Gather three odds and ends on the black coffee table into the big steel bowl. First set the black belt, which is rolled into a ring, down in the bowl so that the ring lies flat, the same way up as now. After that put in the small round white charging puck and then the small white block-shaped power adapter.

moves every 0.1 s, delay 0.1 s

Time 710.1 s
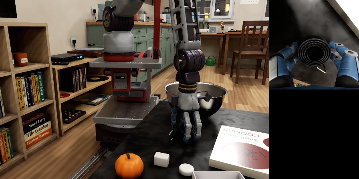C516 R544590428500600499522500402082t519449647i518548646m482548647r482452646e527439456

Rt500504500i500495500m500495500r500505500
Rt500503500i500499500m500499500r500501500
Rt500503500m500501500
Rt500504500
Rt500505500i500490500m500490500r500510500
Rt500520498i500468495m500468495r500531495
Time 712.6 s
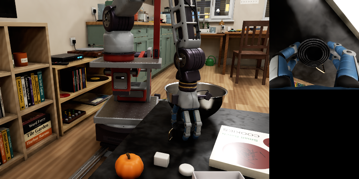C516 R544589428499600500522500402071t519456646i518543646m482544646r482456646e526437457

R500490499
R500491499501501500500
R500491500
R500490499
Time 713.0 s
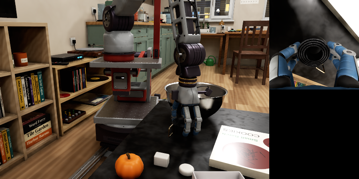C516 R544585427500600500521500402071t519456646i518543646m482544646r482456646e525434459

R500491499
R500493500
R500495501
R500496500
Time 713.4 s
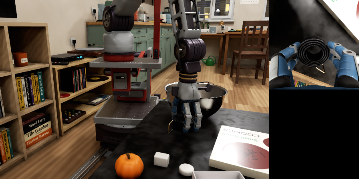C516 R544581427500600500521500402071t519456646i518543646m482544646r482456646e524432460

hold
hold
hold
R500496500
R500492500
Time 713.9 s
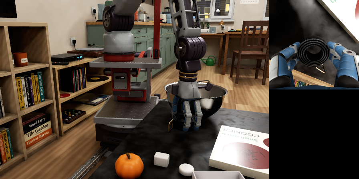C516 R544581427500600500521501402071t519456646i518543646m482544646r482456646e524431460

R500487499
R500483499500499499500
R500478499
R500475499
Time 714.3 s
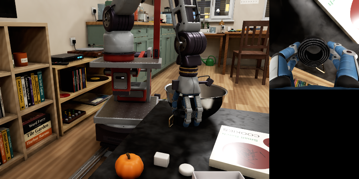C516 R544574427500600500522500402071t519456646i518543646m482544646r482456646e522426464

R500474499
R499473500
R500473500
R501474500
